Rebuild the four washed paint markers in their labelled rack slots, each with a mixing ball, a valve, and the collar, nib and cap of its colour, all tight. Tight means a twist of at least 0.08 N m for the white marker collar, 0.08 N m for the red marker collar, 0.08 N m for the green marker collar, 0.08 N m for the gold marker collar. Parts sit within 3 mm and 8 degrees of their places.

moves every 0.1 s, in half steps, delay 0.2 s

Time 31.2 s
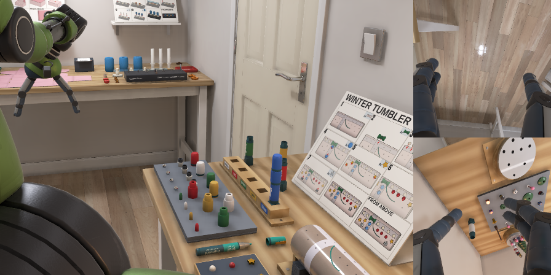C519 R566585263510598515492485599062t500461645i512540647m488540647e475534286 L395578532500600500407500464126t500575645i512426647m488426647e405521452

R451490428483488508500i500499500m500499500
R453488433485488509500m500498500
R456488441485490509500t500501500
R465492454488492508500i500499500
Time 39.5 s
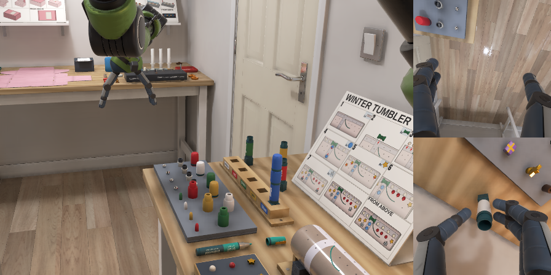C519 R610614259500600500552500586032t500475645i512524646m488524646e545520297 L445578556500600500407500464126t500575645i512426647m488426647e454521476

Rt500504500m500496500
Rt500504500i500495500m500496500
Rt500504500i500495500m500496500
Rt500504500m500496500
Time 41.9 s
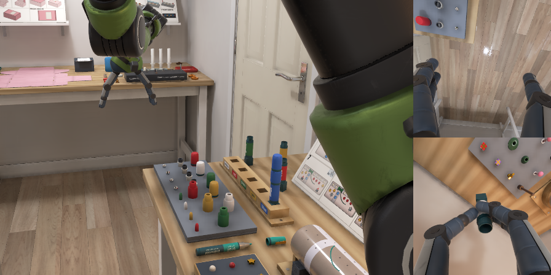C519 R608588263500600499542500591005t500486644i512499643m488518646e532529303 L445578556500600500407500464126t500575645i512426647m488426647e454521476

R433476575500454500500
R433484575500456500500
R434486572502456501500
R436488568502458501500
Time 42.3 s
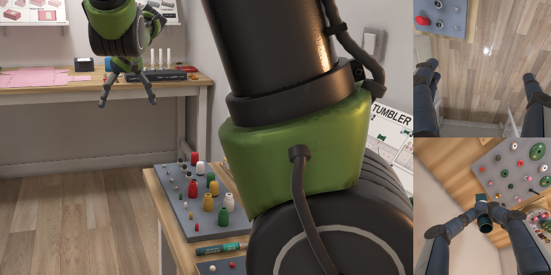C519 R598580275501600500517500599004t500486643i512497642m488518646e516536310 L445578556500600500407500464126t500575645i512426647m488426647e454521476

R439490565502460501500
R442492560500462500500
R446494555500466500500
R450494550500468500500
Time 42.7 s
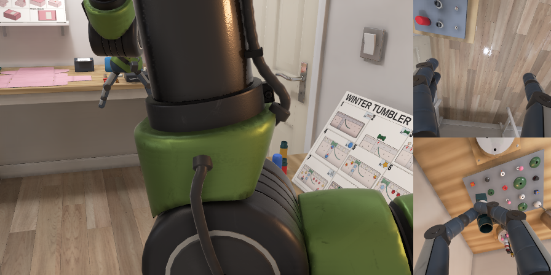C519 R587578287501600500491500600004t500486643i512497642m488518646e501540314 L445578556500600500407500464126t500575645i512426647m488426647e454521476

R454494546502472501500
R463496536502478501500 L499498497
R473496528502482501500
R482498516
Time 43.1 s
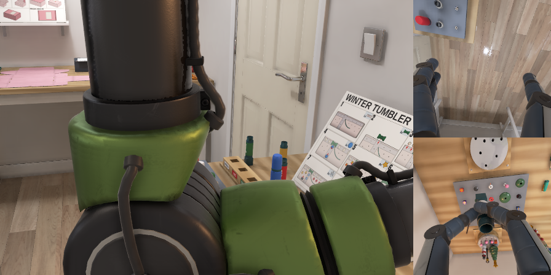C519 R578577297501600499472501596004t500486643i512497642m488518646e488540316 L445578556500600500407500464126t500575645i512426647m488426647e454521476

hold
hold
Rt500509497m500483494
hold
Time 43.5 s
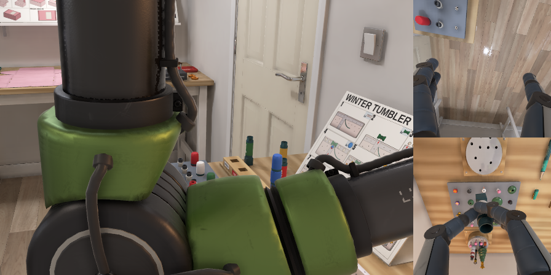C519 R574576301500600500464500593004t500486643i512497642m488518646e484540316 L445578556500600500407500464126t500575645i512426647m488426647e454521476

hold
hold
R500500496
hold
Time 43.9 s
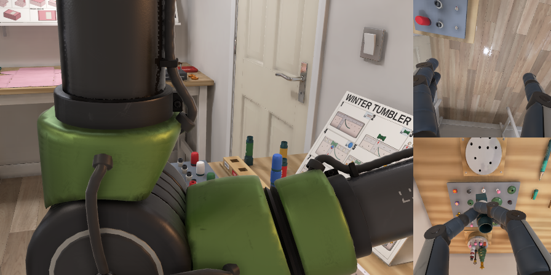C519 R574576301500600500464500593004t500486644i512496642m488518646e484540316 L445578556500600500407500464126t500575645i512426647m488426647e454521476

hold
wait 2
B500503500
B500507500
B500512500
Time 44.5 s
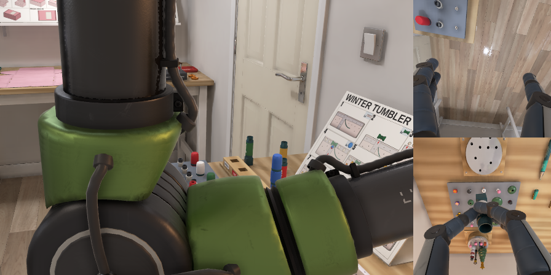C519 R574577301500600500464500593004t500486644i512496642m488517646e484540316 L445578556500600500407500464126t500575645i512426647m488426647e454521476

B500518500
B500523500
B500528500
B500533500
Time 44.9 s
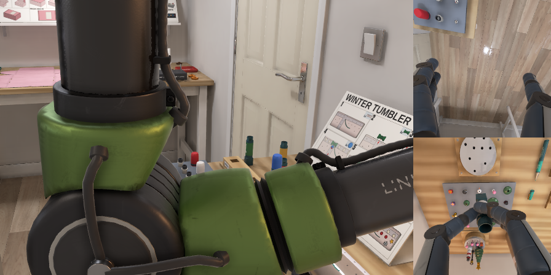C519 R572577306500600500464500593004t500486644i512496642m488517646e482540320 L443578561500600500407500464126t500575645i512426647m488426647e453521481

B500537500
B500541500
B500545500
B500549500
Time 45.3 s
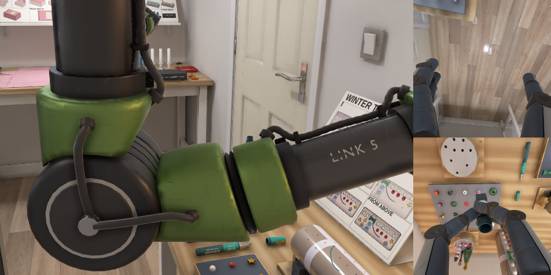C519 R567577320500600500464500593004t500486644i512496642m488517646e477540333 L437578575500600500407500464126t500575645i512426647m488426647e448521493

B500552500
Rm500483493 B500555500
B500558499
B500560499
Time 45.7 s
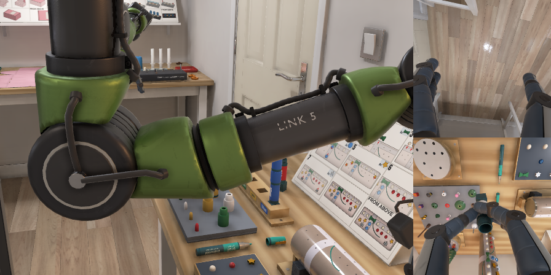C519 R559577340500600500464500593004t500486644i512496642m488517646e470540352 L430578595500600500407500464126t500575645i512426647m488426647e441521513

B500562500
B500564500
B500565500
B500565500
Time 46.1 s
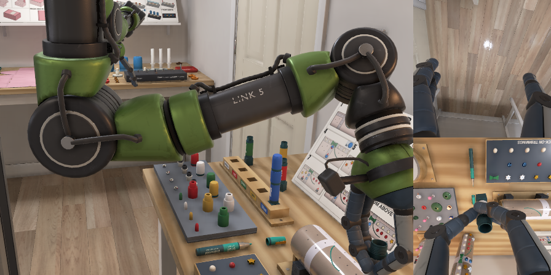C519 R550577365500600500464500593004t500486644i512496642m488517646e461540376 L421578620500600500407500464126t500575645i512426647m488426647e432521537

B500565500
B500565500
B500565500
B500564500
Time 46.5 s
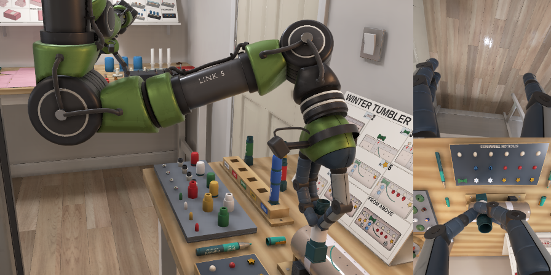C519 R540576391500600500464500593004t500486644i512496642m488517646e451540403 L411579647500600500407500464126t500575645i512426647m488426647e422521563

B500562500
B500560500
B500557500
B500555499
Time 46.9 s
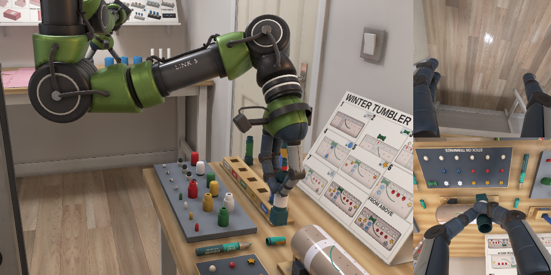C519 R530576417500600500464500593004t500486644i512496642m488517646e441540429 L401579672500600500407500464126t500575645i512426647m488426647e412521589

B500552499
B500549500
B500545500
B500541500
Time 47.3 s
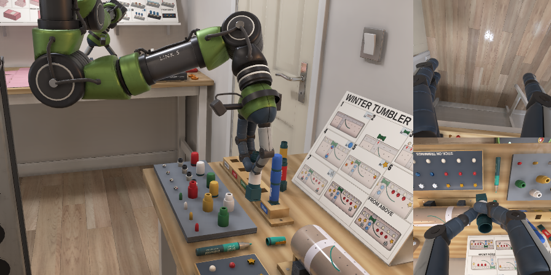C519 R522576439500600500465500594004t500486644i512496642m488517646e433540451 L393578694500600500406500465126t500575645i512426647m488426647e404521611

B500536500
B500532500
Rt500509497m500482492 B500527500
B500522500
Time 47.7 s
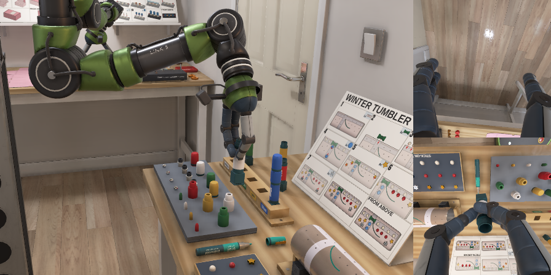C519 R516576455500600500465500594004t500486644i512496642m488517646e426540468 L387579710500600500406500465126t500575645i512426647m488426647e398521628

B500517500
B500512500
B500507500
hold
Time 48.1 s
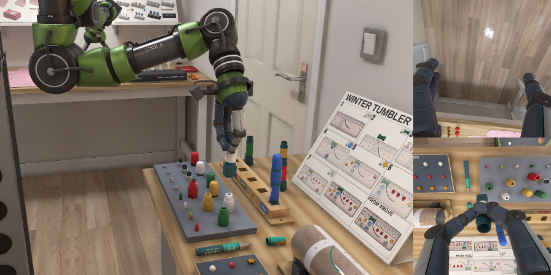C519 R513576463500600500465500594004t500485644i512496642m488517646e423540477 L384579719500600500406500465126t500575645i512426647m488426647e394521638

hold
hold
hold
hold
